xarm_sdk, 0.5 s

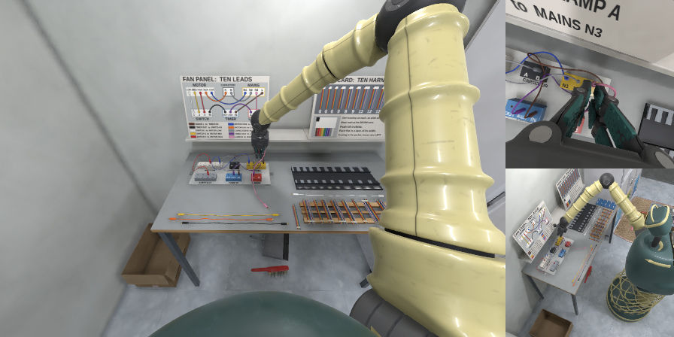R 826 -289 124, 31 -10 -94, -31 -95 0, 8. Base. Head -18 40. Camera 131 -27 639, 73 -24 -64, -31 -95 0
arm.set_servo_cartesian([825.5, -288.9, 123.5, -179.8, -19.2, -18.3])
arm.set_gripper_position(61)
base.move(0.0, 0.0, 0.0)
head.move(-18.1, 40.0)

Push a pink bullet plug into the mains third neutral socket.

arm.set_servo_cartesian([825.6, -289.8, 93.5, -179.8, -19.1, -18.8])
arm.set_gripper_position(1)
base.move(0.0, 0.1, 0.0)
